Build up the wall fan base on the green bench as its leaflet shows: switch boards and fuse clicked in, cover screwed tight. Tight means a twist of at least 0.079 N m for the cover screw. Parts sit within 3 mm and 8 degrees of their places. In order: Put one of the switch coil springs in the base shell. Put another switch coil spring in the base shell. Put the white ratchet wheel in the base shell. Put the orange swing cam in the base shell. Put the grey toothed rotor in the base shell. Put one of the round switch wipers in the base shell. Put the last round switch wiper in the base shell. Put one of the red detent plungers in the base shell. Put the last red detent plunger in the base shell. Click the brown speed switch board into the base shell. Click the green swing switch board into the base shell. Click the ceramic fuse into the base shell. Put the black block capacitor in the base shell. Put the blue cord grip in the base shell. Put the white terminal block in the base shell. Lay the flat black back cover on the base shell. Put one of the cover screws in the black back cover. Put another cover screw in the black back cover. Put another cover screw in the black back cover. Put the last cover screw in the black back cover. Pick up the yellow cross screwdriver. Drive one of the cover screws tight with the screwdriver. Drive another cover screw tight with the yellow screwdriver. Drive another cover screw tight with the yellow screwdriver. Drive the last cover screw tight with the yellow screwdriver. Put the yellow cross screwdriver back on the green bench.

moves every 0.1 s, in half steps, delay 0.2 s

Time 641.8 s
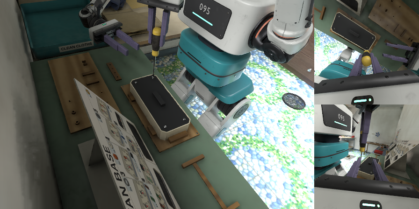C548 R489611414575507434434500425044e468582524 L508597406500600501407500536029e561511354

hold
hold
L500504500
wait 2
L500506500
hold
L500508500
hold
L500508500500512500500
L500508500500536500500
L500508500500552500500
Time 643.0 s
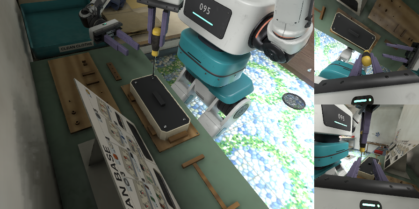C548 R489611414575507434434500425044e468582524 L508597406500600501407500536029e561511354

L498506497502558499500
L498506497502558499500
L500508500500558500500
L501508502498558501500
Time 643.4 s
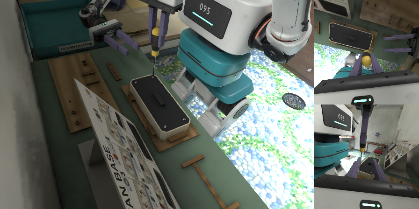C548 R489611414575507434434500425044e468582524 L508597406500600501424500565029e558515350

L500508500500558500500
L498508497502558499500
L498508497502556499500
L503508498501556502500
